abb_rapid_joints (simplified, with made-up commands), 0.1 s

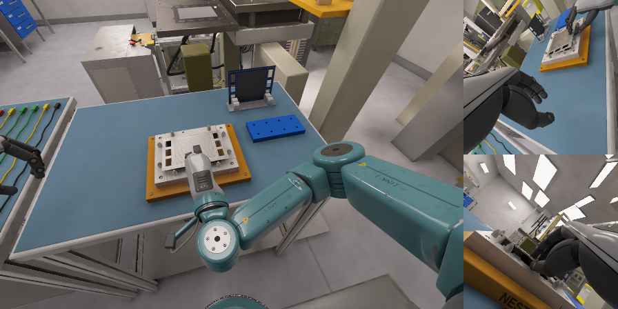R joints 68 14 -104 121 -34 -110 92, 470 -2 65, 77 2 -64, 64 0 77, 4, tips 15 37 125, 23 55 125, 6 56 124. L joints 119 85 -103 118 103 -56 -14, 450 320 137, 3 -3 -100, -70 71 -4, 29, tips 15 -25 124, 23 -69 125, 6 -69 126. Torso joints 255. Base. Head -14 50. Camera 164 -19 445, 63 -16 -77, -24 -97 0
T_ROB_R: MoveAbsJ [68.0,14.2,-103.5,121.2,-34.2,-110.3,92.4], v10, fine, tool0;
T_ROB_R: g_MoveTo 3.8;
T_ROB_R: Set_thumb [14.9,36.6,124.7];
T_ROB_R: Set_index [23.3,54.7,124.9];
T_ROB_R: Set_middle [5.6,56.1,124.3];
T_ROB_L: MoveAbsJ [119.0,84.9,-103.4,118.3,103.4,-56.0,-14.3], v10, fine, tool0;
T_ROB_L: g_MoveTo 29.2;
T_ROB_L: Set_thumb [15.1,-24.8,124.4];
T_ROB_L: Set_index [23.4,-68.9,125.1];
T_ROB_L: Set_middle [6.3,-69.0,125.6];
Set_torso [255.1];
Set_base [0.0,0.0,0.0];
Set_head [-13.9,49.9];

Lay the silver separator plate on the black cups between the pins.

T_ROB_R: MoveAbsJ [65.9,14.6,-101.6,121.7,-35.8,-109.3,90.2], v100, fine, tool0;
T_ROB_R: g_MoveTo 12.6;
T_ROB_R: Set_thumb [14.9,30.9,124.9];
T_ROB_R: Set_index [23.3,57.7,123.9];
T_ROB_R: Set_middle [5.5,59.3,124.4];
T_ROB_L: MoveAbsJ [119.1,85.0,-103.3,118.3,103.4,-56.1,-14.3], v20, fine, tool0;
T_ROB_L: g_MoveTo 29.3;
T_ROB_L: Set_thumb [15.3,-24.8,124.4];
T_ROB_L: Set_index [23.6,-69.1,125.6];
T_ROB_L: Set_middle [6.2,-69.1,125.6];
Set_base [0.1,-0.1,0.0];
